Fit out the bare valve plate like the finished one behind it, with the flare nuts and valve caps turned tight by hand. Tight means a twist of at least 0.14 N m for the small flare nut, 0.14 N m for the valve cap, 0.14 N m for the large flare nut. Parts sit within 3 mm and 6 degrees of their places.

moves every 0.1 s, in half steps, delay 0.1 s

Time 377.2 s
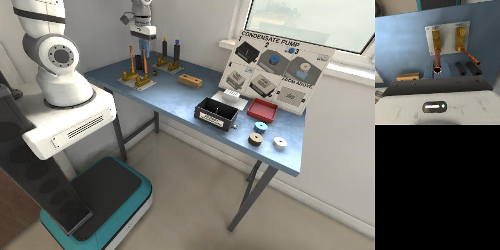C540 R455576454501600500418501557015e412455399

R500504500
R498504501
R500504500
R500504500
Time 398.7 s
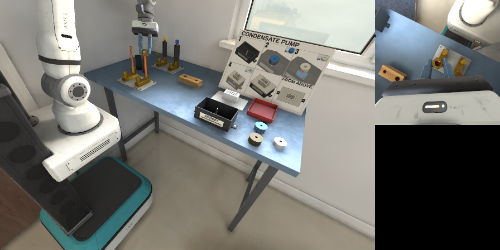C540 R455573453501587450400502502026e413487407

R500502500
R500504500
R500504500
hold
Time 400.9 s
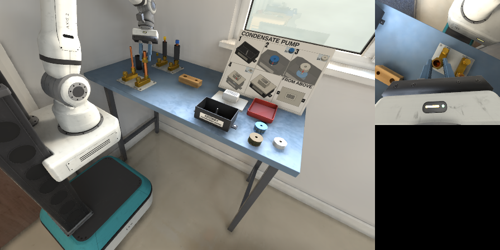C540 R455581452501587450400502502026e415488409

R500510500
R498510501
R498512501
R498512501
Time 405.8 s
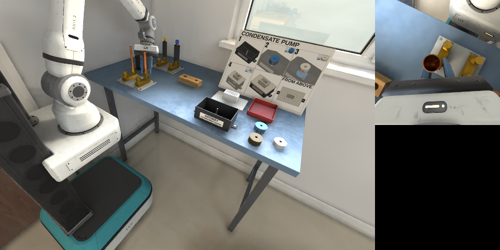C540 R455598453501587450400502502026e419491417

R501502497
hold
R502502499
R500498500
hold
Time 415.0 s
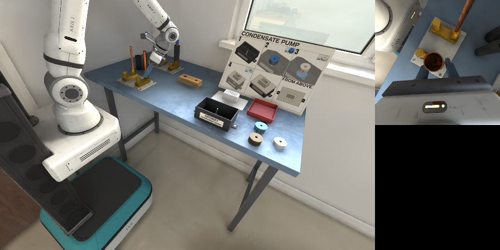C540 R455599453451587494492502600039e428490408

R499500498500460500500
R499500498500460500500
R502500499500460500500
R502500499500462500500
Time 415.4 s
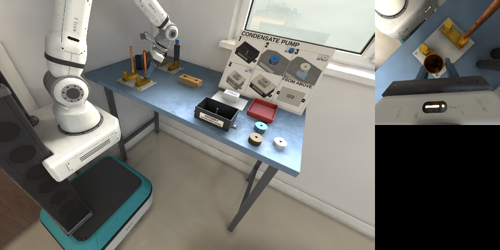C540 R454599453455587480464502593039e428491412

R502500499500462500500
R500500500500460500500
R500500500500460500500
R502500499500460500500
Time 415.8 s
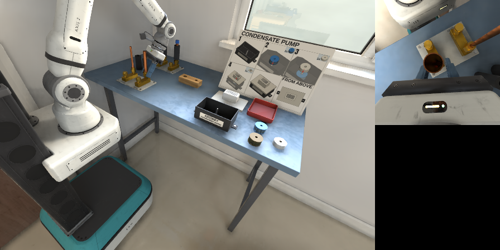C540 R454599453462587469439502579039e428492415

R502500499500460500500
R502500499500460500500
R502500499500460500500
R502500499500460500500
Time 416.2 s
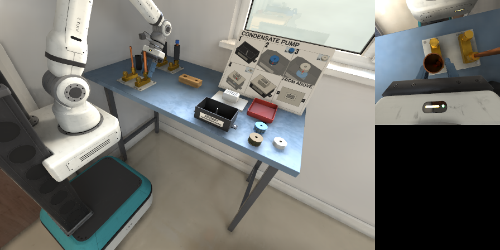C540 R455599453472587459419502559039e426492417

R500500500500460500500
R499498498500462500500
R499498498500462500500
R500500500500460500500
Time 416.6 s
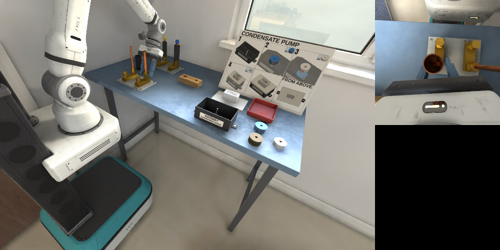C540 R454599452485587453406502534039e423492418

R501500502500460500500
R501500502500460500500
R500498500500464500500
R500498500499476498500
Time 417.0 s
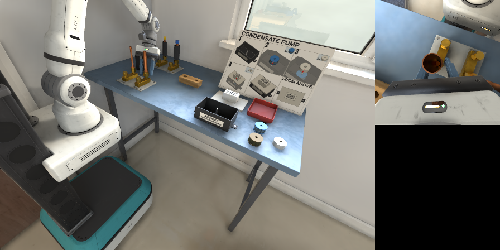C540 R454599453499587451400502504039e420491418

hold
hold
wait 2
R500500500500500500496
hold
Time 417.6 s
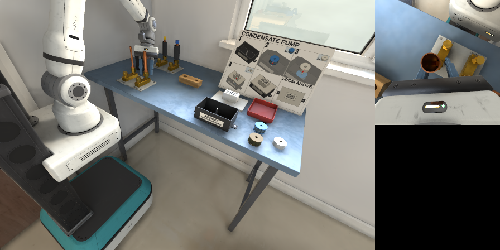C540 R454599453501587450400502502038e419491417

hold
R500500500500500500496
hold
R500500500501500502496
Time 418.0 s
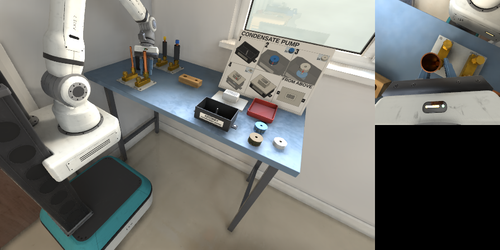C540 R454599453501587450400502502031e419491418

hold
R500500500500500500496
hold
hold
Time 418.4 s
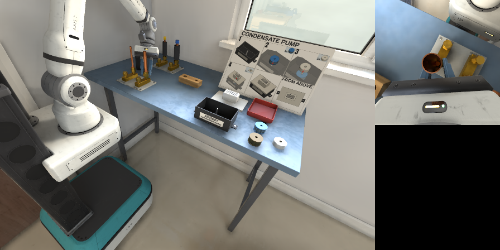C540 R455599453500587450400502502026e419491418

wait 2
R500500500500508500496
R500500500500524500500
R500500500500536500500
R500502500500540500500
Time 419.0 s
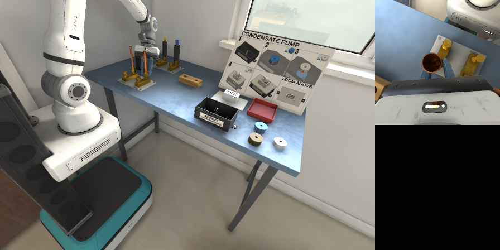C540 R454599453495587451401502513026e421492418

R500502500500540500500
R500502500500540500500
R500500500500540500500
R500502500500540500500
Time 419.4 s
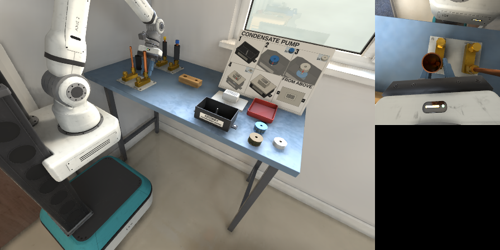C540 R454599453481587454409501540026e424492418

R500502500499540498500
R500502500499540498500
R500500500500540500500
R500500500500540500500
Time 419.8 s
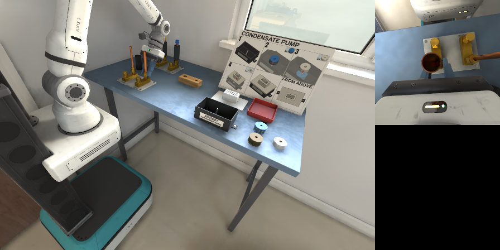C540 R454599453467587462426501567026e427493417

R500502500499540498500
R500502500499540498500
R500502500500540500500
R502502499500540500500
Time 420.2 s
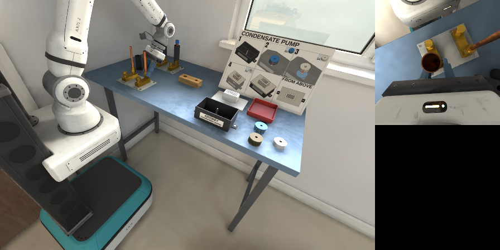C540 R454599454458587473448501585026e428492414

R500500500499540498500
R502502499499540498500
R502502499500540500500
R502502499500540500500
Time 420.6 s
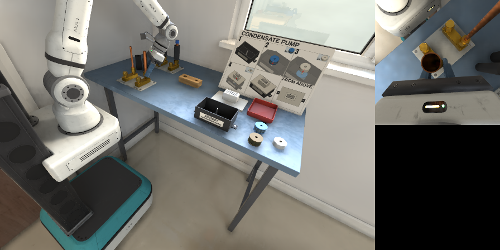C540 R454599454452587486474501597026e429491411

R502502499499538498500
R502500499499538498500
R502502499497540499500
R502502499497540499500
